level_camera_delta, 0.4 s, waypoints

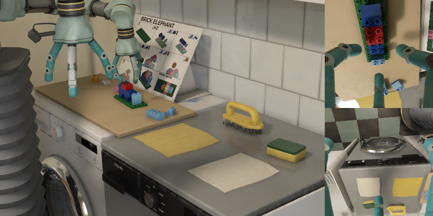R -203 346 1178, 0 100 0, -4 0 100, 142, tips 0 -82 147, 71 41 147, -71 41 147. L -130 548 1888, 6 100 4, 60 -7 79, 61, tips 0 39 146, 34 -20 147, -33 -19 147. Base. Camera 664, -1 34 94, 100 3 0

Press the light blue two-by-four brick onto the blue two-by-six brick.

L519506472500569502501t500500500i500501500m499500500 B500500500
